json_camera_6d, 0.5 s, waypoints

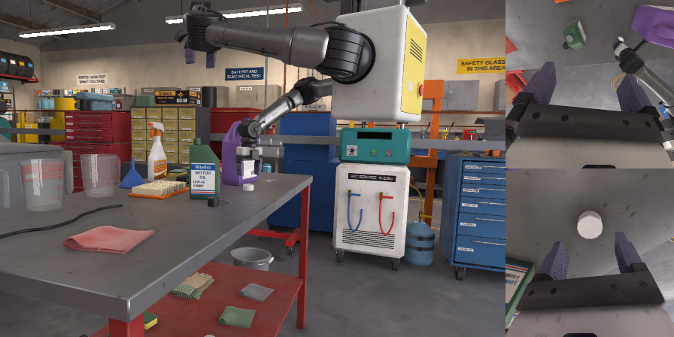R -15 15 1413, -2 99 11, 85 -4 52, 70. L -188 -384 1261, -2 99 12, 58 -8 81, 94. Base. Camera 1135, 2 -99 -12
{"right": {"position": [-0.015, 0.015, 1.413], "rotation": [-0.521, -0.106, 0.847, 0.853, -0.043, 0.520], "gripper": 0.070}, "left": {"position": [-0.188, -0.384, 1.261], "rotation": [-0.812, -0.085, 0.577, 0.583, -0.083, 0.808], "gripper": 0.094}, "base": [0.000, 0.000, 0.000]}

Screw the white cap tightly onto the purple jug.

{"right": {"position": [-0.018, 0.071, 1.426], "rotation": [-0.517, -0.111, 0.849, 0.856, -0.042, 0.515], "gripper": 0.070}, "left": {"position": [-0.188, -0.384, 1.261], "rotation": [-0.812, -0.085, 0.577, 0.583, -0.083, 0.808], "gripper": 0.094}, "base": [0.000, 0.000, 0.000]}
